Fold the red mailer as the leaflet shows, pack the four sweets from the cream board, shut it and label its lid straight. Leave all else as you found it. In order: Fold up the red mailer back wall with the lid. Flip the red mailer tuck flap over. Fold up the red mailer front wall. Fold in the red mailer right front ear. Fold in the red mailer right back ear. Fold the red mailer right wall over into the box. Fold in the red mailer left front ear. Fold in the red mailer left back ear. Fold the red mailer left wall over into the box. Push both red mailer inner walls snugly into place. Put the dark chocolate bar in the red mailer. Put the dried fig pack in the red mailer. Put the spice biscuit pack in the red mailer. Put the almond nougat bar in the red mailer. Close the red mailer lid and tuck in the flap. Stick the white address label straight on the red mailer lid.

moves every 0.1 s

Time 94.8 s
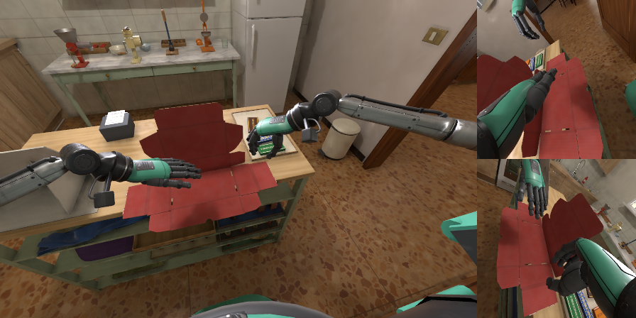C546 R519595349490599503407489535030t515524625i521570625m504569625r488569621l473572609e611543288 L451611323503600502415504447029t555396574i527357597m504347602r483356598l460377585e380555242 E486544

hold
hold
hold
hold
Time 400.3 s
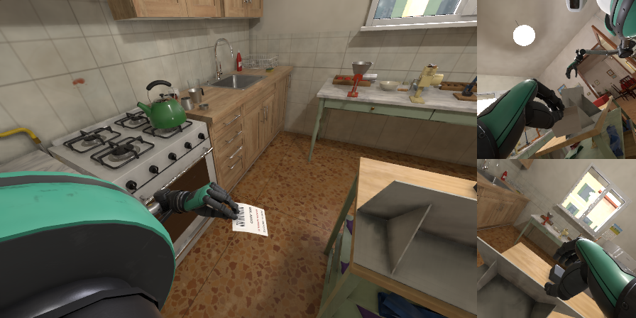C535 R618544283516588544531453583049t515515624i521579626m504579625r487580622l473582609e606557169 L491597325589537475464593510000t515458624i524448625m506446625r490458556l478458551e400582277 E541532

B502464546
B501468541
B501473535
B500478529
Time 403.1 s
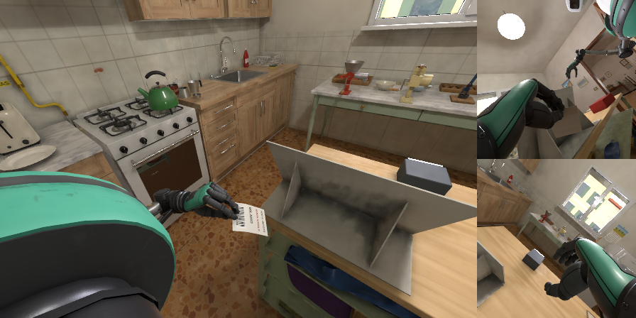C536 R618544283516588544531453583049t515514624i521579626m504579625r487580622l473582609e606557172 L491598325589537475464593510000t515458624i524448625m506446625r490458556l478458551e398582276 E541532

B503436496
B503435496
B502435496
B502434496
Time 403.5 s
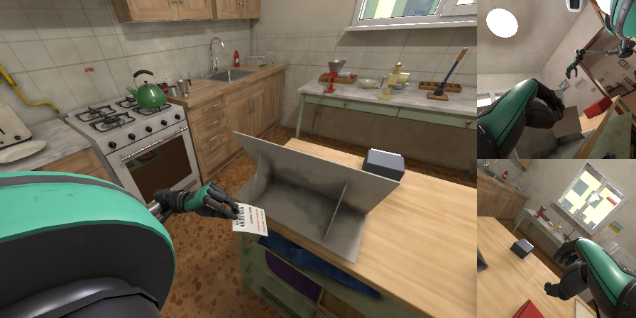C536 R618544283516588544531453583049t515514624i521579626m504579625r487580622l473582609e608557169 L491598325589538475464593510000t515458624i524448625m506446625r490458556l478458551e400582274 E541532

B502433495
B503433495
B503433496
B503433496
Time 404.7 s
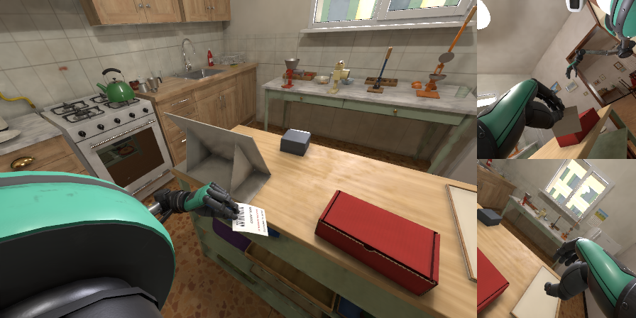C535 R618544283516588544531453583049t515514624i521579626m504579625r487580622l473582609e606557172 L491598325589537475464593510000t515458624i524448625m506446625r490458556l478458551e398582276 E541532

B502447497
B502450497
B502453497
B502457497
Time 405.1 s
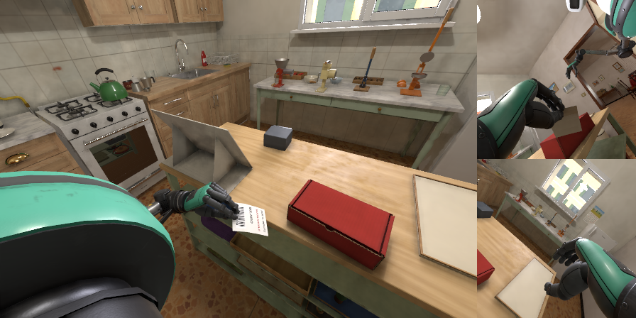C535 R618544283516588544531453583049t515514624i521579626m504579625r487580622l473582609e606557171 L491598325589538475464593510000t515458624i524448625m506446625r490458556l478458551e398582275 E541532

Lt503490496 B502460497
B501463497
B501466498
B501470498
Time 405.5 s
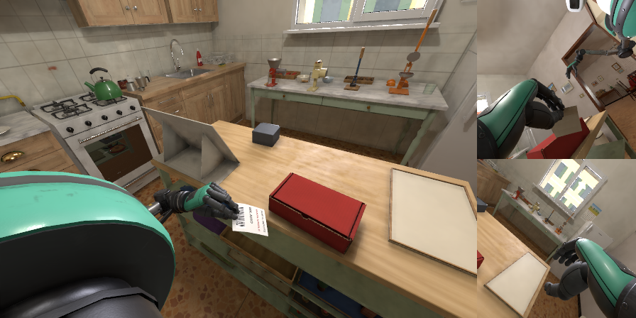C535 R618544283516588544531453583049t515515624i521579626m504579625r487580622l473582609e607557171 L491597325589538475464593510000t516458624i524448625m506446625r490458556l478458551e399582275 E541532

B501473498
B501477499
B501482499
B501486499
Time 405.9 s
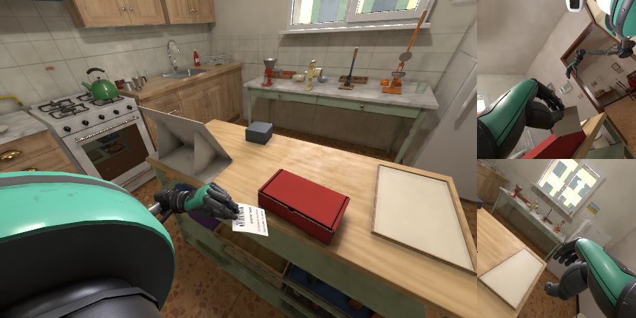C535 R618544283516588544531453583049t515514624i521579626m504579625r487580622l473582609e608557170 L491597325589538475464593510000t516458624i524448625m506446625r490458556l478458551e399582274 E541532

B501489499
B500493500
hold
hold
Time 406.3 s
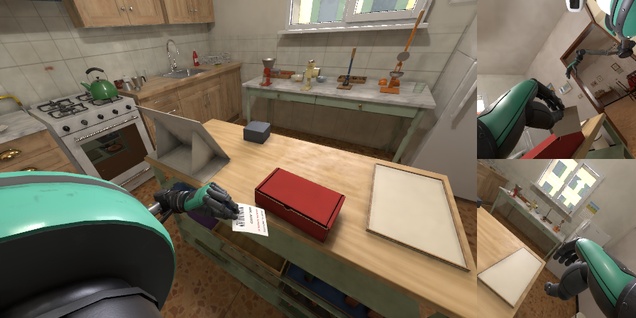C535 R618544283516588544531453583049t515514624i521579626m504579625r487580622l473582609e608557170 L491597325589538475464593510000t516458624i524448625m506446625r490458556l478458551e400582274 E541532

hold
hold
hold
hold
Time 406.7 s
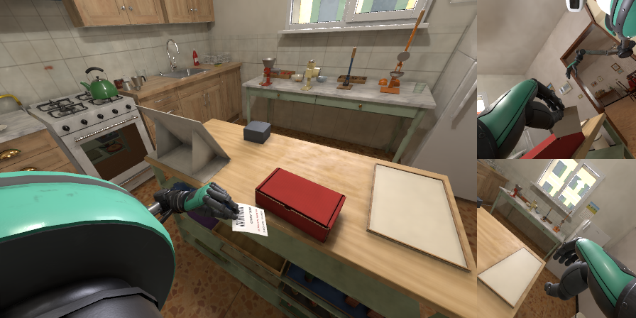C536 R618544283516588544531453583049t515514624i521579626m504579625r487580622l473582609e609557169 L491598325589537475464593510000t516458624i524448625m506446625r490458556l478458551e400582274 E541532

hold
hold
Lt501490497
Rt500496501i500505501m500503500r500498499
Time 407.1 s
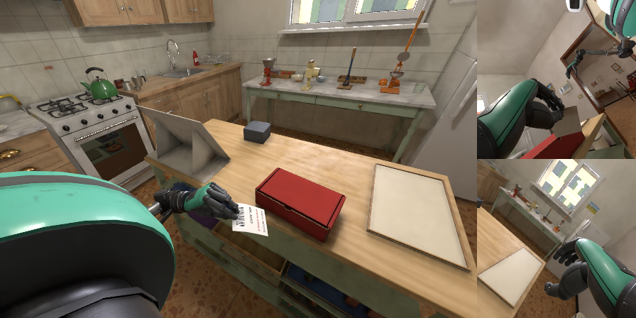C536 R618544283516588544531453583050t515514624i521579626m504579625r487580622l473582609e609557169 L491598325589537475464593510000t515458624i524448625m506446625r490458556l478458551e400582274 E541532

Rt500488501i501513501m501510501r500484493l501492500
Rt500480500i502521500m502519501r501469478l503474492
Rt500479498i502520498m502522500r503465455l506458469
Rt500485498i501512497m502517499r502479454l505468456
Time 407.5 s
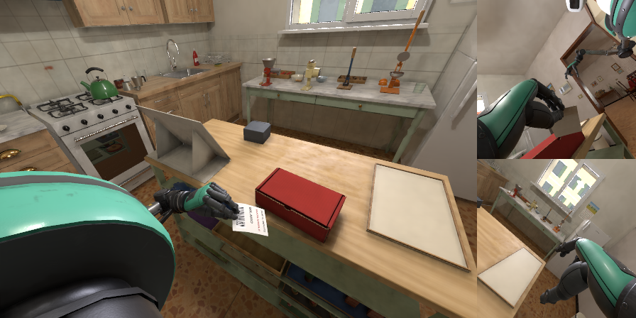C536 R618544283516588544531453583094t515493624i523603625m506601626r490542586l478543589e609557169 L491598325589537475464593510000t515458624i524448625m506446625r490458556l478458551e400582274 E541532

Rr501494471l502487465
Rr500500490l500501483
Rl500501494
Rr500500499l501500496
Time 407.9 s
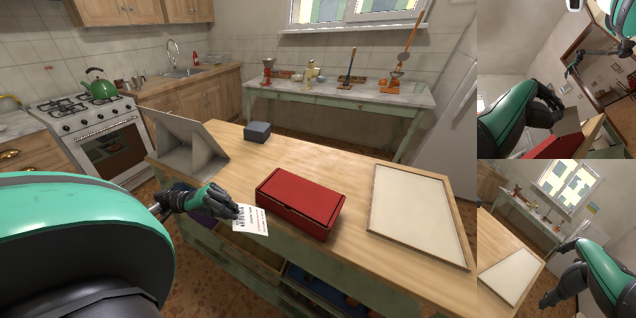C536 R618544283516588544531453583096t515488623i523601626m507606626r490540567l478539561e609557169 L491598325589537475464593510000t515458624i524448625m506446625r490458556l478458551e400582274 E541532

Rr500500499l500500498 E495502
Rl500500499 E474509
E445519
E422527
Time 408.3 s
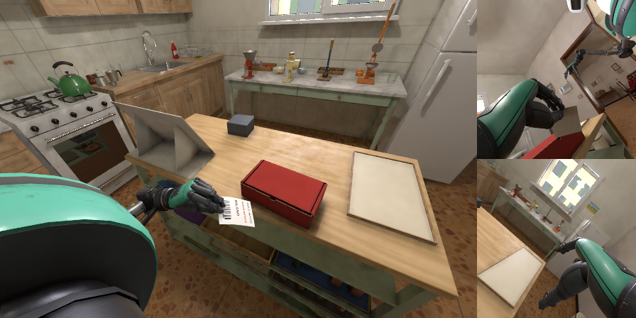C539 R610543299510588546520453586096t515488623i523601626m507606626r490540566l478539560e615556185 L479596323592537487463593505000t515458624i524448625m506446625r490458556l478458551e395580261 E533535

E418529
E436522
hold
hold
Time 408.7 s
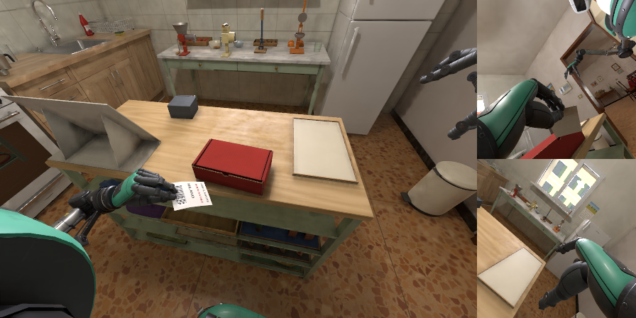C544 R588540326498588547497453588096t515488623i523601626m507606626r490540566l478539560e623554217 L455594315592537511463593496000t515458624i524448625m506446625r490458556l478458551e390578234 E518540

hold
hold
hold
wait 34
R493505503499498499500t500510502i501497500m500495500 L510495506499492499500
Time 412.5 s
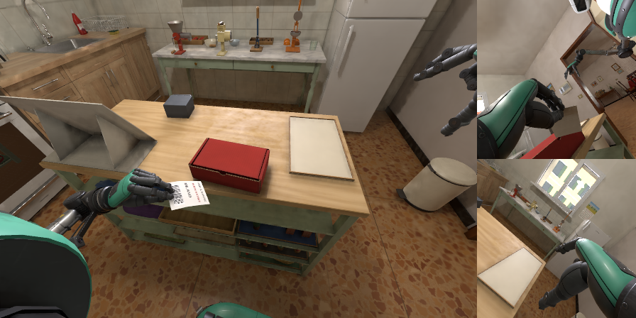C544 R587541327498588547496453588096t515488623i523601626m507606626r490540566l478539560e623554218 L455594315592537513463593495000t515458624i524448625m506446625r490458556l478458551e390578233 E518540

R485510506497496499500t500516502i501492500m500489500 L521489512498484498500
R479515509495494498500t500515501i501493499m500489500 L529485516498478498500
R475517511495492498500t500510500m500489500 L533483519498475498500
R473518512495491498500t500509500i500494499m500488500 L535483521497474498500
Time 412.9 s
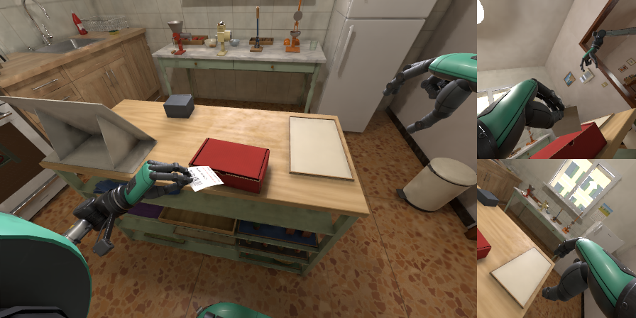C544 R577548331496591540486460590071t515506625i524592625m506592626r490540566l478539560e621557226 L467588324584536540470593480000t515458624i524448625m506446625r490458556l478458551e396582224 E518540

R472518512495492498500t500511500i500489500m500488500 L535482521497474498500
R472519511494492498500t500511500i500488500m500488500 L535482521498474497500
R472519511494492498500t500509500i500488500m500488500 L535483522498474497500
R473519511495492497500t500508500i500488500m500488500 L532487525498478498500
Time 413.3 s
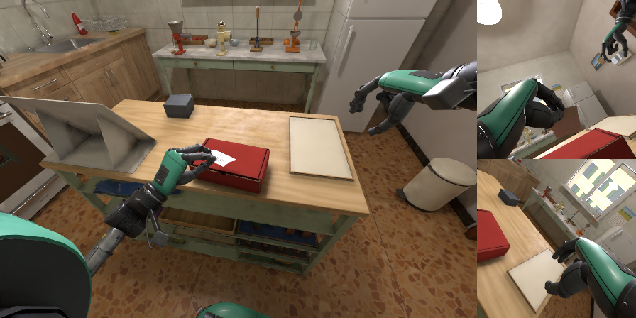C544 R565556335495595531473468591043t515518625i524577626m506576626r490540566l478539560e616561236 L481581334566535566483593468000t515458624i524448625m506446625r490458556l478458551e408590220 E518540

R473518511495492498500t500501499i500498500m500498499 L528492529498483499500
R473518512495492498500t501516496i499491498m500492497r500500498l501500498 L522500533499489499500
R472518512495491498500t500503500i500496500m500497500r500500499l501500500 L517507534500494500500
R472518511495491498500t500499500i500499500m500499501 L513511533
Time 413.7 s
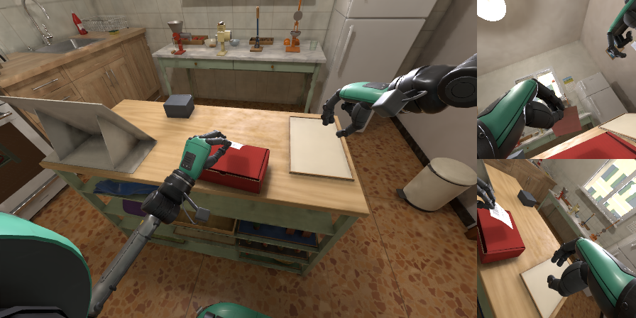C544 R554564340494597523461477589027t515527624i524569625m506569625r490540565l479539559e610563246 L490583348557536574488593464000t515458624i524448625m506446625r490458556l478458551e419600230 E518540

R472518510495492498500t501510498i499494499m500495499r500500499l500500499 L510513531500499500500
R472519510495492498500t500499500i500500501m499500500r500500501l500499500 L507518523
R472519511495492498500t501509498i500495499m500496499r500500499l500500499 L504523513
R472518511495492498500t499493502i501503501m500502502r500500501l500500501 L501524503
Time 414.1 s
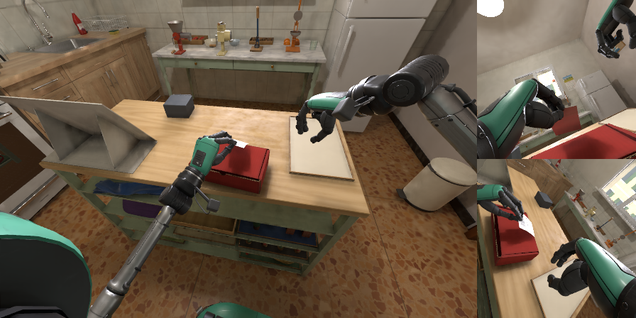C544 R542572344495599514450485585021t516531623i523566625m506567624r490540565l479539559e603565255 L492591357557536574489593464000t515458624i524448625m506446625r490458556l478458551e426604238 E518540

R472518510495492497500m500502501 L499521496
R472518511495492497500 L497518492e513501486
R472519511495492498500i500501500 L497516491
R473518511495492498500 L497515492
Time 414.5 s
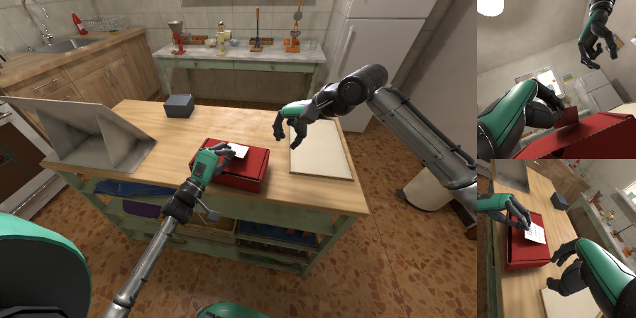C544 R530581349498600506439494579030t515524625i524569626m506569625r490540566l478539560e594565264 L491599354556536575489593464000t515458624i524448625m506446625r490458556l478458551e432604232 E518540

R474517511495492498500 L498514494
R478514509496494498500 L498513495
R484510506497496499500 L498513496
R491506503 L499508497
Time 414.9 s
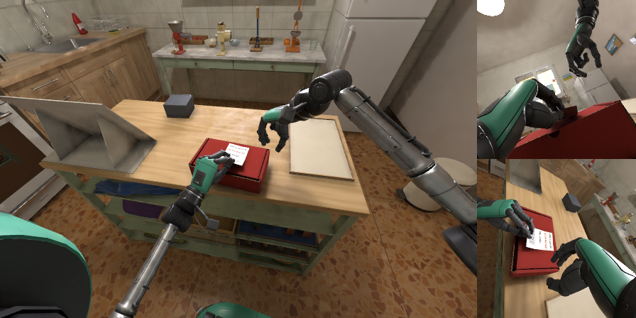C544 R521586352500600499433500574030t515524625i524569626m506569625r490540566l478539560e586564270 L490604352556536575489593464000t515458624i524448625m506446625r490458556l478458551e435604229 E518540

hold
hold
hold
L500498500500501500500
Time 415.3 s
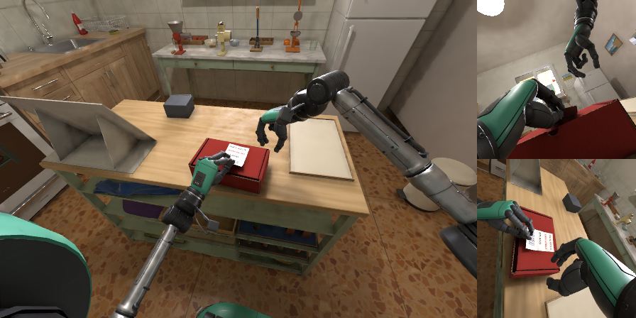C544 R521586352500600500433500574030t515524625i524569626m506569625r490540566l478539560e585564270 L490605352557536574489593464000t515458624i524448625m506446625r490458556l478458551e435604229 E518540

L500496500500502500500
L500496500500502500500
L500499499500502500500
L500502499
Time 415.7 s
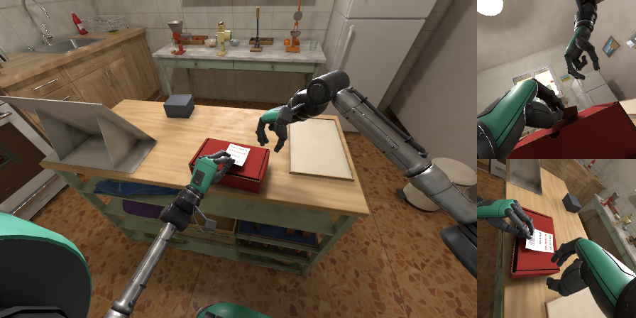C544 R521586352500600500433500574030t515524625i524569626m506569625r490540566l478539560e585564270 L491604351559536573488593465000t515458624i524448625m506446625r490458556l478458551e432604230 E518540

L500503500500501500500
L500502500
hold
hold
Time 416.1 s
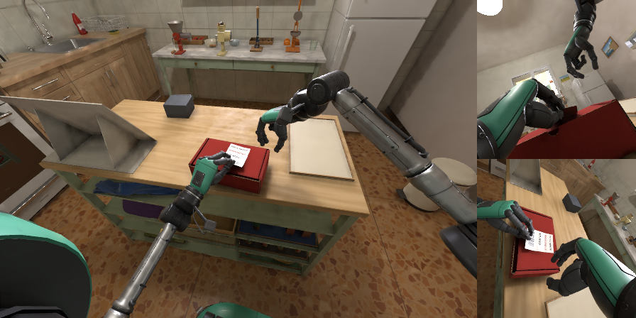C544 R521586352500600500433500574030t515524625i524569626m506569625r490540566l478539560e585564270 L491605351559536572487593465000t515458624i524448625m506446625r490458556l478458551e432604230 E518540

hold
R490504505
R479509511
R470513515
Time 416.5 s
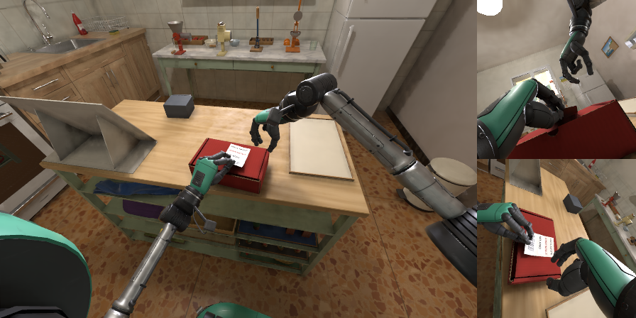C544 R515589355500600500433500574030t515524625i524569626m506569625r490540566l478539560e581564272 L491605351559536572487593465000t515458624i524448625m506446625r490458556l478458551e432604230 E518540

R467515517
R466515517
R467515516e470493512
R468516516e473488511
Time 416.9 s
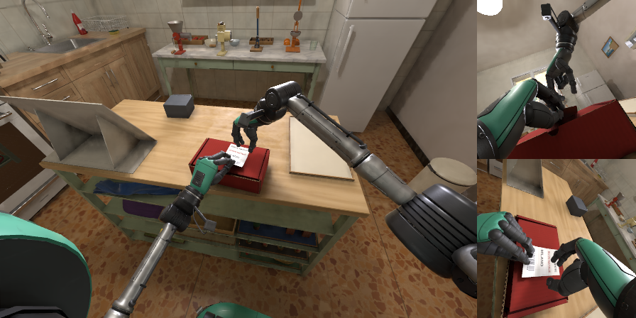C544 R501596362500600499433501574030t515524625i524569626m506570625r490540566l478539560e568562278 L491605351559536572487593465000t515458624i524448625m506446625r490458556l478458551e432604230 E518540

R471517514e476485510
R481517510e485489506
R491517505e494494503
R498517502e500497501
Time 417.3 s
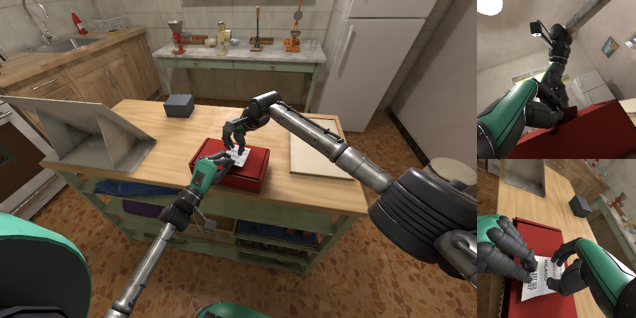C545 R494603366500600499433501574030t515524625i524569626m506570625r490540566l478539560e561557281 L491604351559536572487593465000t515458624i524448625m506446625r490458556l478458551e432604230 E518540

R500514500e502498500 L501499500
R501509500e502499500
Lt501488495i499507498
hold
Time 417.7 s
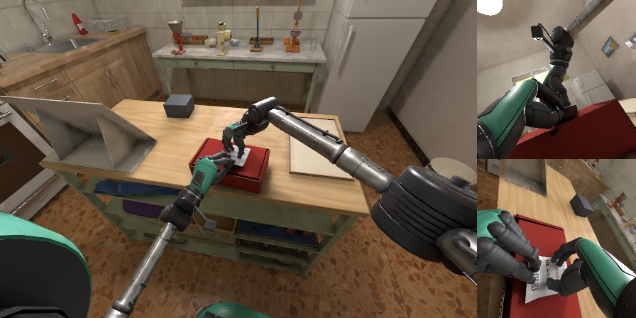C544 R494606366500600500433500574031t515523625i524569626m506569625r490540566l478539560e561556281 L491605352559536572487593465000t515459624i525448625m506447625r490458556l478458551e432604230 E518540

hold
Rt501501500
R501503500500500500500t501502499
hold
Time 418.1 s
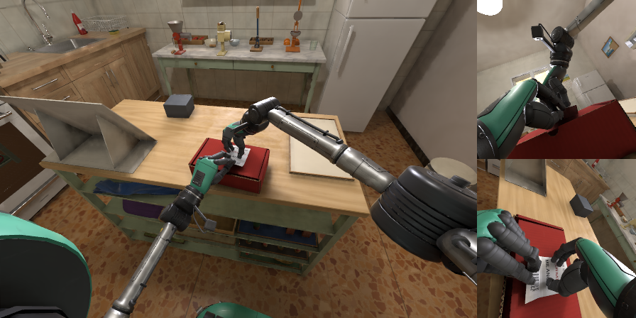C544 R494606366500600500433500574030t515523624i524569626m506569625r490540566l478539560e561556281 L491604352559536572487593465000t515459624i525449626m506447625r490458556l478458551e432604230 E518540

R501504500
Rm501502501
hold
Lm500503499
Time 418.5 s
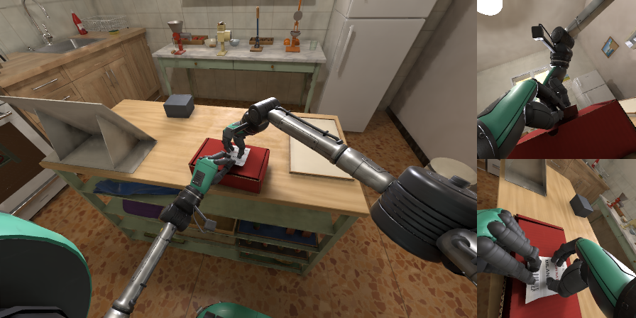C544 R494606366500600500433500574030t515524624i524569626m507568625r490540566l478539560e561557281 L491604352559536572487593465000t515459624i525448626m506448624r490458556l478458551e432604230 E518540

Rt500502500m500502502
hold
Rm500503502 Lt501494498i499503499m500501499
Lt500499500i500501500m500500499
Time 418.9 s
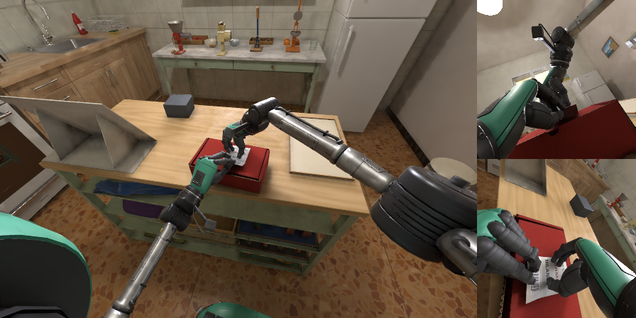C544 R494606366500600500433500574029t515524624i524569626m507568625r490540566l478539560e561557281 L491604352559536572487593465000t515460624i525448626m507448625r490458556l478458551e432604231 E518540

Rm499503501 Lt500501500i500499500m500499500
Lt500501500i500498500m500498500
Rm499504502 Lt500502499i500497499m500497500
Rt500500501 Lt501502499i500497500m500496500
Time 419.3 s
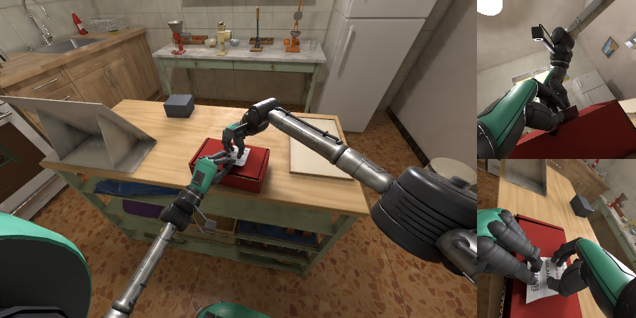C544 R494606366500600500433499574028t515526624i524569626m506568625r490540566l478539560e561557281 L491604351559536572487593465003t514464624i525446625m507445624r490458556l478458551e432604230 E518540

R502503500m500504502 Lt501506500i500492500m500494501r500500503l500501502
R502504500t500499500 Lt501506500i499493500m500494501r500501504l501503503
Lt501505500r500503504l501502505
Rm500505501 Lt501504500r500501505l500501503
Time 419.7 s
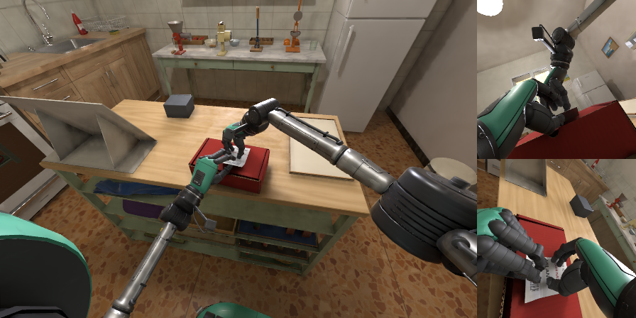C544 R494606366499600501433499574029t515525624i524569626m506568625r490540566l478539560e561557281 L491604352559535572487593465014t514468624i524439625m507439625r490460561l479461555e432604231 E518540

Rt500499500 Lr500501504l500500502
Rm501505501 L500500499r500500504l500500502
Rm501505502 L499498499
L499496500t502503500r500500502l501500502
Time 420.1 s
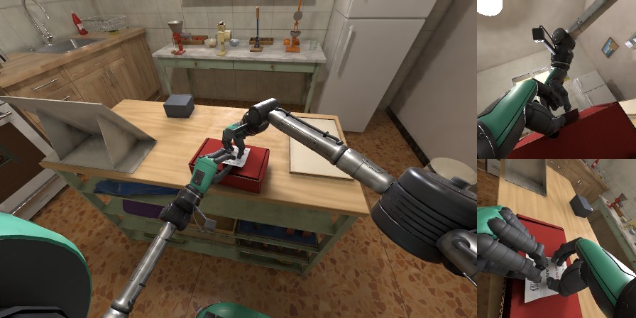C544 R494606366499600501433499574030t515525624i524569625m506569625r490540566l478539560e561557281 L491603351559536572487593465018t514471624i524438625m507439625r490460565l478461558e432604231 E518540

L499497500t502502500
Lt502499500l500500502
Ll500500501
Lt501496500
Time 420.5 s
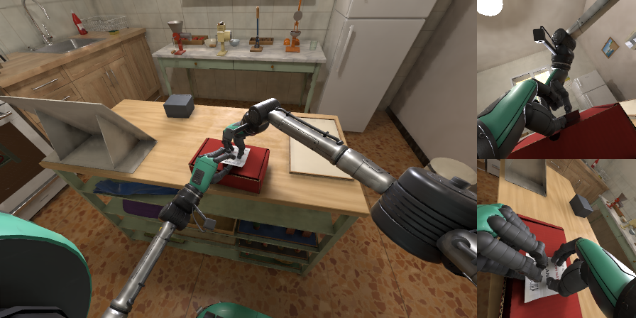C544 R494606366499600501433499574030t515525624i524569625m507569625r490540566l478539560e561557281 L491603351559535572487593465019t515473625i524438625m507439625r490460566l479461560e431604231 E518540

Lt501496500
Lt501496500
Lt501496500
Rm500504502 L499499498
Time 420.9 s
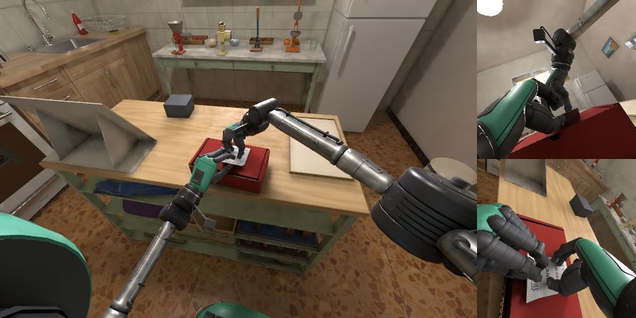C544 R494606366499600501433499574030t515525624i524569625m507569625r490540566l478539560e561557281 L491603351559536572487593465016t515470625i524438625m507439625r490460566l479461560e431604231 E518540

Rt500499500 L498499495t501497499
L498499492
Ri499500500 L497499490t500498499
R501504500 L496500489t499500500
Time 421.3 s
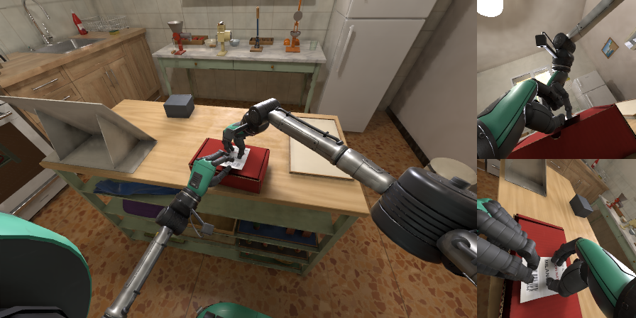C544 R494606366500600501433499574031t515524624i523569625m506570625r490540566l478539560e561557281 L489602348559536572487593465013t516467624i524438625m507439625r490460566l479461560e431603228 E518540

L495500489
Rt500501500m500504502 L491498490
Ri501500500 L484494493
L478491495
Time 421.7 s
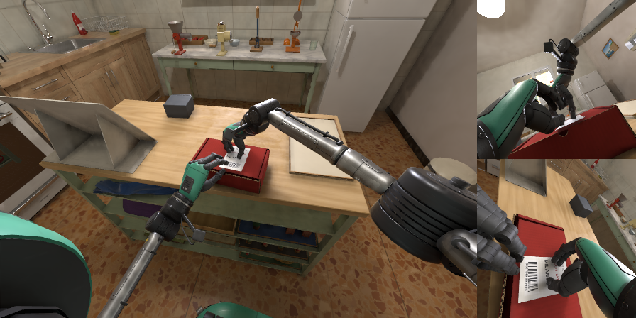C544 R494606366499600501433499574030t515524624i524569625m506569625r490540566l478539560e561557281 L484601344559536572487593465014t515467624i524438625m507439625r490460566l479461560e428601223 E518540

L475489497
L471487501
L466484507e480492502
L462482511
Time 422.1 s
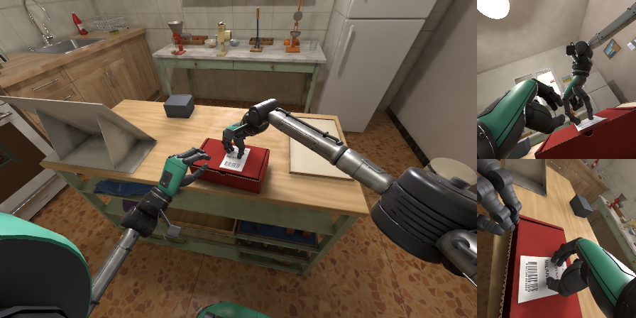C544 R494607366499600501433499574030t515525624i524569625m506569625r490540566l478539560e561557281 L471595345559536572487593465014t515467624i524438625m507439625r490460566l479461560e419598222 E518540

L461482513
L465484512
L471487510
L481491507
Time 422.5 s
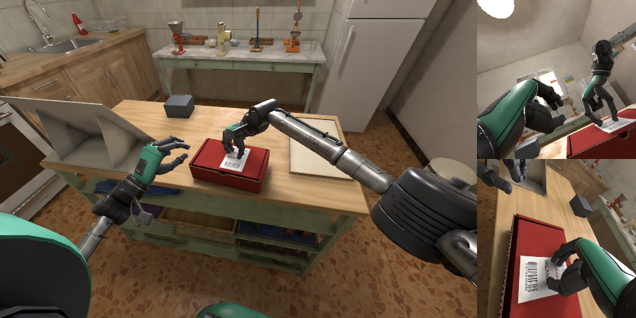C544 R494607366499600501433499574029t515525624i524569625m506569625r490540566l478539560e561557281 L458589349559536572487593465014t515467624i524438625m507439625r490460566l479461560e410594225 E518540

Rm500505502 L492496504
hold
L500501501
hold
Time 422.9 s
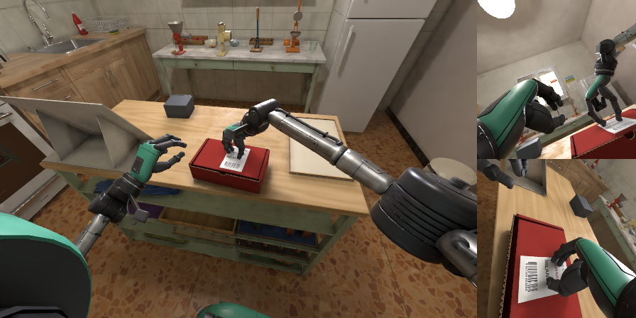C544 R494607366499600501433499574030t515525624i524569625m506569625r490540566l478539560e561557281 L456588350559536572487593465014t515467624i524438625m507439625r490460566l479461560e408593226 E518540

R500504497
R499504492
R497504488
R496504487
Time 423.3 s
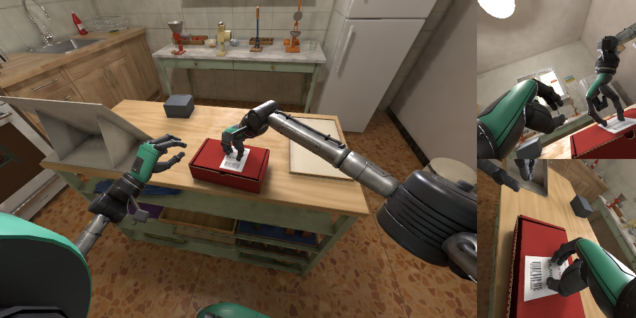C544 R493607363499600501433499574031t515525624i524569625m506572626r490540566l478539560e563558280 L456588350559536572487593465014t515467624i524438625m507439625r490460566l479461560e408593226 E518540

R496503486m501501502
R496503486
R496504486m501499501
R497504486
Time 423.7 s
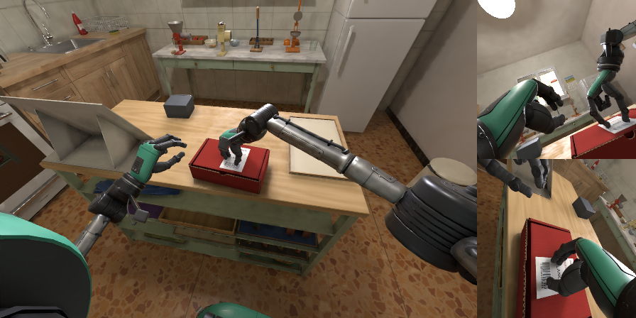C544 R492607358499600501433499574031t515525624i524569625m506572627r490540566l478539560e567559279 L456588350559536572487593465014t515467624i524438625m507439625r490460566l479461560e409593226 E518540

R497504486m500498500
R496503487
R496503487m500498500
R496503487m500498499
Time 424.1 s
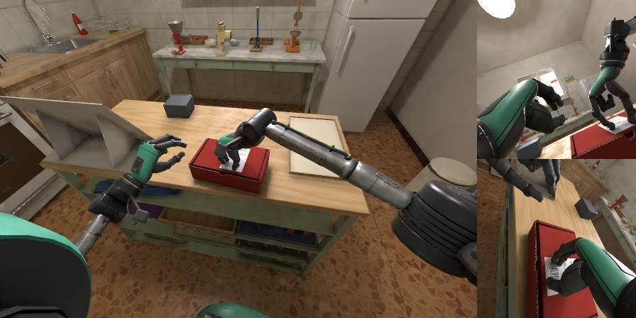C544 R490607353499600501433499574030t515525624i524569625m506570626r490540566l478539560e569561278 L456588350559536572487593465014t515467624i524438625m507439625r490460566l479461560e409593226 E518540

R497502489
R499502494
hold
Rm501500500
hold
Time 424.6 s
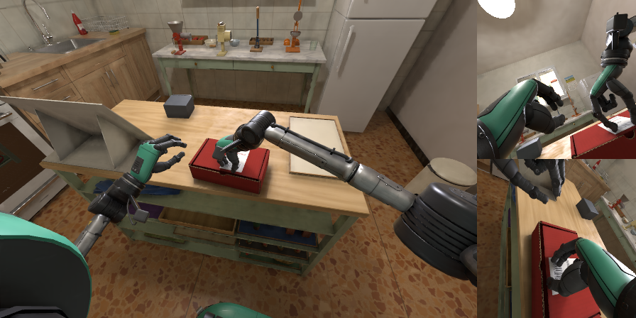C544 R489607351499600500433499574029t515525624i524570625m507569625r490540566l478539560e570561277 L456588350559536572487593465014t515467624i524438625m507439625r490460566l479461560e409593226 E518540

R500495500
R500488499
R506480496
R517475492m499500500
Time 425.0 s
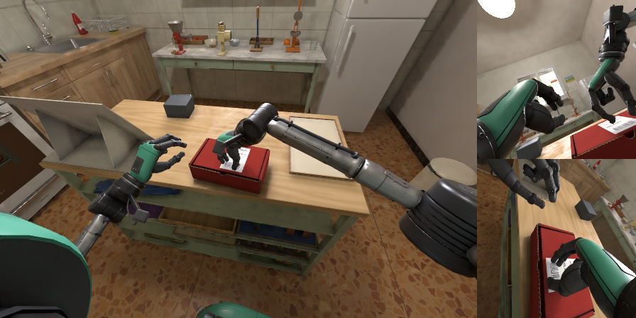C544 R490603350500600500433500574029t515525624i524569625m507569625r490540566l478539560e572560278 L456588349559536572487593465014t515467624i524438625m507439625r490460566l479461560e409593225 E518540

R529473488
R539475483
R545476481
R546477480e541491480
